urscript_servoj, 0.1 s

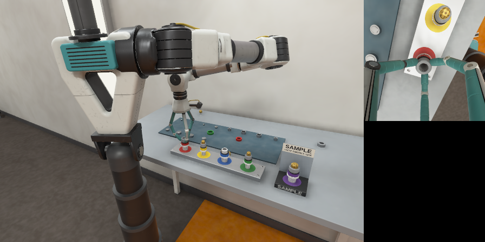R joints 80 55 -102 132 -110 79 115, 296 -158 78, 1 -1 -100, -81 58 -1, 25, tips 0 -20 198, 16 9 198, -15 10 198. Torso joints 491. Base. Camera -524 -319 561, 89 18 -42, 16 -98 -8
servoj([1.3881, 0.9668, -1.7856, 2.3061, -1.9124, 1.3856, 2.0078])
rq_move(219)
set_thumb([0.000, -0.020, 0.198])
set_index([0.016, 0.009, 0.198])
set_middle([-0.015, 0.010, 0.198])
set_torso([0.491])
set_base([0.000, 0.000, 0.0000])

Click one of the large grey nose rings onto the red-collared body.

servoj([1.3930, 0.9681, -1.7817, 2.3086, -1.9051, 1.3895, 2.0062])
rq_move(241)
set_thumb([0.000, 0.007, 0.188])
set_index([-0.016, -0.010, 0.183])
set_middle([0.017, -0.010, 0.182])
set_base([0.000, 0.000, -0.0001])
